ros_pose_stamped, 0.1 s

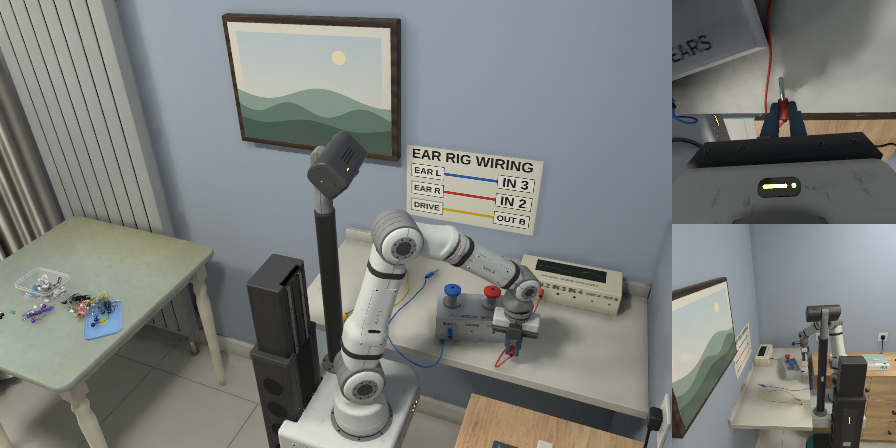R 398 242 56, 0 0 -100, 100 6 0, 13. Base. Camera 467 -901 1144, -37 76 -53, 91 40 -6
pose: {position: {x: 0.3976, y: 0.2421, z: 0.0558}, orientation: {x: -0.684, y: -0.730, z: 0.000, w: 0.001}}
gripper: {position: 0.0126}
base: {forward: 0.0000, left: 0.0000, turn_left: 0.000}

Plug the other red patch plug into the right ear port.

pose: {position: {x: 0.3731, y: 0.2391, z: 0.0497}, orientation: {x: -0.638, y: -0.770, z: 0.000, w: 0.001}}
gripper: {position: 0.0000}
base: {forward: 0.0002, left: 0.0000, turn_left: 0.000}
